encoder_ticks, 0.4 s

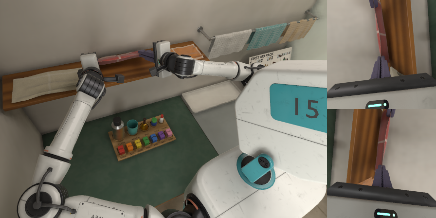R joints 104 10 -84 83 -138 71 -16, 678 48 1258, 90 17 -40, 41 -1 91, 2. L joints 107 56 -88 96 -113 47 -48, 686 246 1261, 88 -24 -41, -41 2 -91, 2. Torso joints 405. Base. Camera 39 354 1792, 50 -37 -79, -47 -88 12
3229,2162,1097,2991,482,2855,1870,2,3261,2686,1052,3145,764,2580,1499,2,405,0,0,2048

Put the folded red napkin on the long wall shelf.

3221,2171,1095,3037,482,2886,1903,0,3253,2716,1051,3197,754,2596,1525,0,405,0,0,2048
